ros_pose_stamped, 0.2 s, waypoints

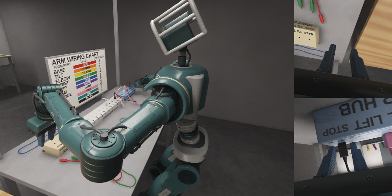R 589 -650 68, 86 0 -51, 0 100 1, 30. L 446 412 212, 34 0 -94, 1 100 0, 30. Base. Camera -63 753 598, 30 -87 -39, -94 -33 3
right_pose: {position: {x: 0.5890, y: -0.6502, z: 0.0678}, orientation: {x: 0.001, y: 0.870, z: 0.003, w: 0.494}}
right_gripper: {position: 0.0299}
left_pose: {position: {x: 0.4457, y: 0.4121, z: 0.2124}, orientation: {x: 0.003, y: 0.985, z: -0.001, w: 0.175}}
left_gripper: {position: 0.0299}
base: {forward: 0.0000, left: 0.0000, turn_left: 0.000}

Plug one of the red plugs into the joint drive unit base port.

right_pose: {position: {x: 0.5855, y: -0.6502, z: 0.0679}, orientation: {x: 0.001, y: 0.871, z: 0.002, w: 0.491}}
left_pose: {position: {x: 0.4460, y: 0.4107, z: 0.2103}, orientation: {x: 0.022, y: 0.984, z: 0.004, w: 0.178}}
left_gripper: {position: 0.0329}
base: {forward: 0.0000, left: -0.0001, turn_left: 0.000}
